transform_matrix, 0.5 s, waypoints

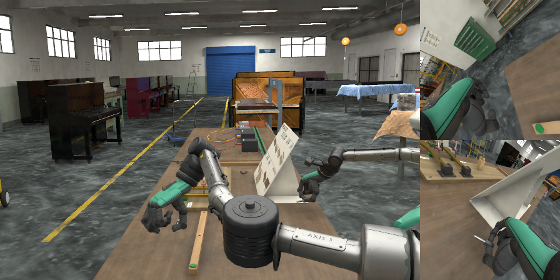R 693 -406 880, 6 16 -99, 93 -37 0, 2, tips 18 34 107, 20 57 109, 7 45 64, -10 43 57, -22 41 52. L 658 272 985, -16 9 -98, -51 -86 0, 16, tips 17 -25 106, 17 -68 107, 6 -44 74, -10 -40 66, -22 -39 60. Base. Camera -49 784 1376, 72 -67 -18, -69 -72 -2
right matrix: 0.361 0.930 0.061 0.693 0.917 -0.366 0.157 -0.406 0.168 -0.001 -0.986 0.880; gripper: 0.002; thumb: 0.018 0.034 0.107; index: 0.020 0.057 0.109; middle: 0.007 0.045 0.064; ring: -0.010 0.043 0.057; little: -0.022 0.041 0.052
left matrix: 0.846 -0.510 -0.156 0.658 -0.502 -0.860 0.093 0.272 -0.181 0.000 -0.983 0.985; gripper: 0.016; thumb: 0.017 -0.025 0.106; index: 0.017 -0.068 0.107; middle: 0.006 -0.044 0.074; ring: -0.010 -0.040 0.066; little: -0.022 -0.039 0.060
base: 0.000 0.000 0.000

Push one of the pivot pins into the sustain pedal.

right matrix: 0.361 0.930 0.061 0.693 0.918 -0.366 0.154 -0.404 0.166 0.000 -0.986 0.881; gripper: 0.000; thumb: 0.018 0.045 0.101; index: 0.021 0.046 0.102; little: -0.021 0.042 0.051
left matrix: 0.846 -0.510 -0.156 0.658 -0.502 -0.860 0.090 0.274 -0.181 0.002 -0.984 0.984; thumb: 0.017 -0.025 0.107; index: 0.017 -0.069 0.107; middle: 0.006 -0.044 0.075; ring: -0.010 -0.041 0.066; little: -0.021 -0.039 0.060
base: 0.006 0.045 -0.052
